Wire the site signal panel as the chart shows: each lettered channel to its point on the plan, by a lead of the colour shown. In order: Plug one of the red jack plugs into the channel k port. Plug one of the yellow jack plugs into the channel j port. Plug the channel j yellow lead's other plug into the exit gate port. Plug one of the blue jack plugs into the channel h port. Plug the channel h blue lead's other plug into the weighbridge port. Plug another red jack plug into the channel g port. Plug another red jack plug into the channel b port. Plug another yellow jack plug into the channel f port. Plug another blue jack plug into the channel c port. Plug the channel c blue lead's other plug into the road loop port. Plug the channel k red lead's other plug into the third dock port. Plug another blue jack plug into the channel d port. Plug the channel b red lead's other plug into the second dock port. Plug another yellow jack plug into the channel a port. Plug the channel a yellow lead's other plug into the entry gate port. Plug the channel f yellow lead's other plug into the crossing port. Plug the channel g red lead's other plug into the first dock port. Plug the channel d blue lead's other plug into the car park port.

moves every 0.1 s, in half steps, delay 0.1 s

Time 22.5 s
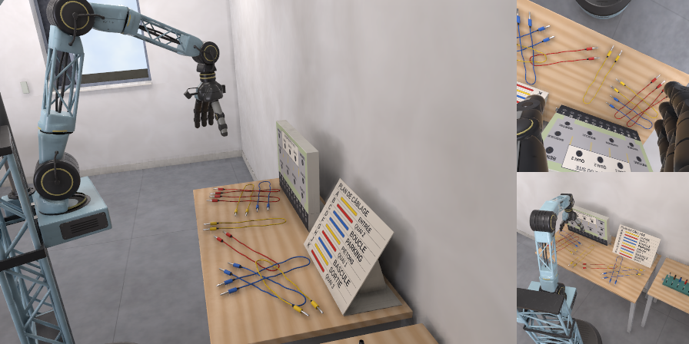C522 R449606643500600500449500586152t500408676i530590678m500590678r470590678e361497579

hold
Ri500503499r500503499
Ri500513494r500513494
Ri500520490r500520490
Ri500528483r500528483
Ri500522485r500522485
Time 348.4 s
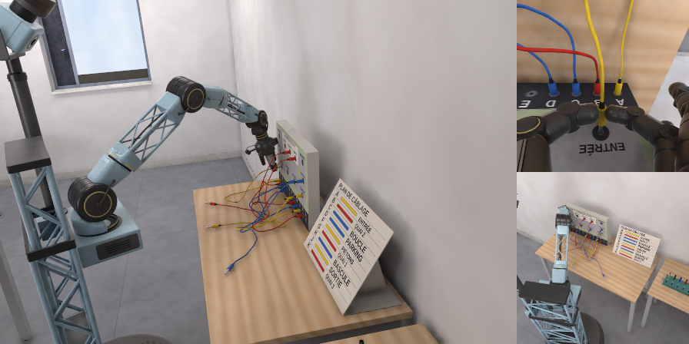C522 R505689733524596516479489597005t500484659i530595676m500512661r470595676e428573637

R511498501502496493500
R511498501502496493500
R508498501
hold
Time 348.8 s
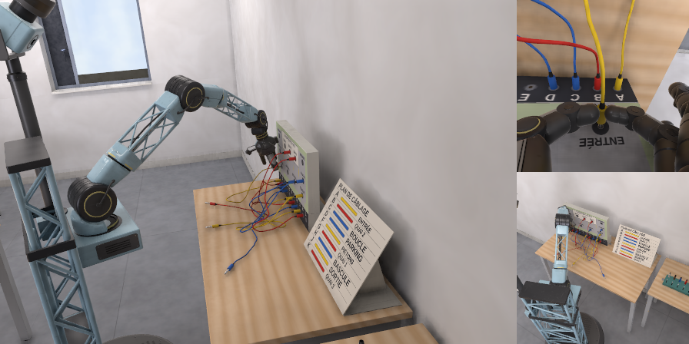C522 R507688733527595517477489597005t500484659i530595676m500512661r470595676e427572637

hold
hold
R503498498t500507496m500488494
Rt500501500m500499500
R502498496t500499500m500501500
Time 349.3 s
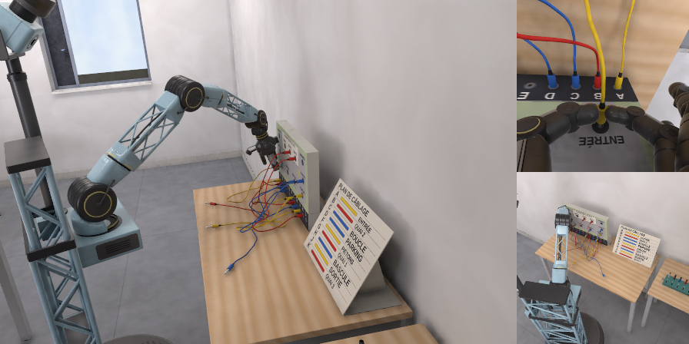C522 R508688733528595517477489597005t500483659i530595676m500512661r470595676e427572637

R500500497
R496502498t500498500m500501500
R493502498t500498500m500501500
R489502496500500497500t500498500m500502499
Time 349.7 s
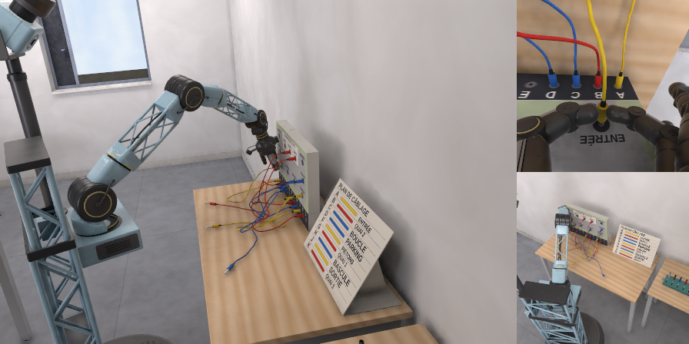C522 R508688733528594517476489597008t500483659i530595676m500514661r470595676e427571637

R485502497501500494500t500503499i500529481m500498498r500530481
R484504500502500493500t500506499
R487506503502500493500m500499499r500523484
R494508502502502493500t500505500
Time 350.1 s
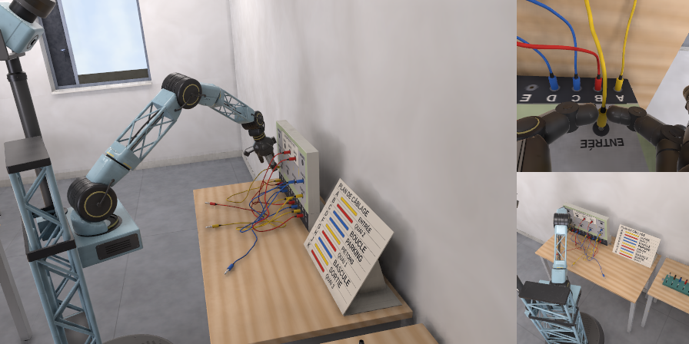C522 R505688732531593518476489597007t500484658i530616664m500514660r470618663e424569637

R498510501t500503497i500501500m500492496r500500499
R503504500500500497500t500507495i500495505m500485492r500495504
R506502501t500509493i500493506m500482490r500493506
R511498504t500509494i500493506m500486493r500492506
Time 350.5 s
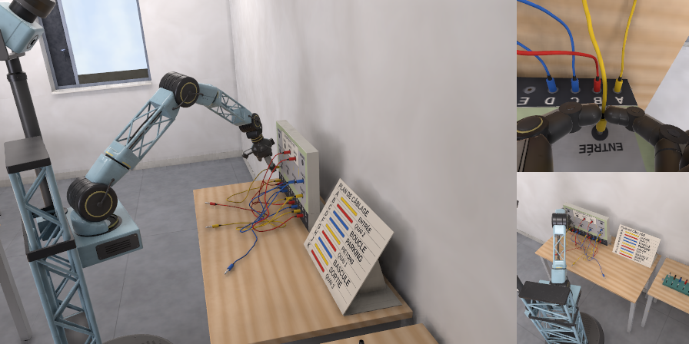C522 R505690732534592519477489597001t500486658i530623658m500511658r470622659e422568639

R519498505t500510493i500492506m500485492r500492506
R525498506t500512493i500492506m500484491r500492506
R529496505t500513492i500492506m500483490r500492505
R528498506i500492505r500492505
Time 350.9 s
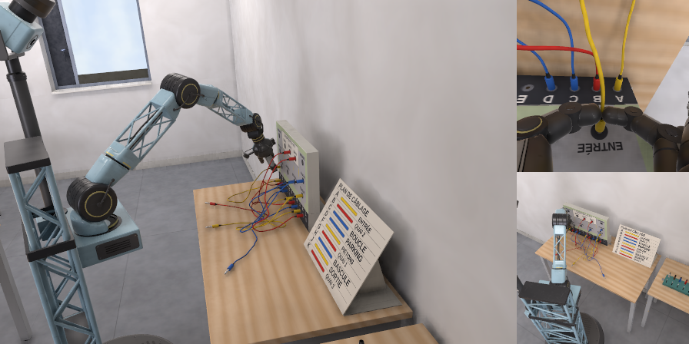C522 R506690733534592518477489597000t500486658i530613666m500509658r470613666e423570639

R525498506r500494504
R521498504t500509494i500501499m500488494r500502499
Rt500502498i500512491m500498500r500512492
R511498501t500497500i500518486m500506503r500516489
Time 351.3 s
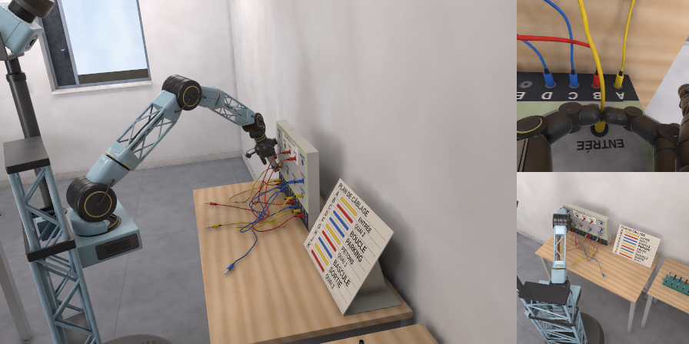C522 R508690734534592518477489597000t500486658i530606671m500509657r470606671e424571640

R502498499t500497500i500514489m500507503r500514489
R500500497t500497501i500509493m500508504r500509492
Rm500508504
Rt500499500m500504502
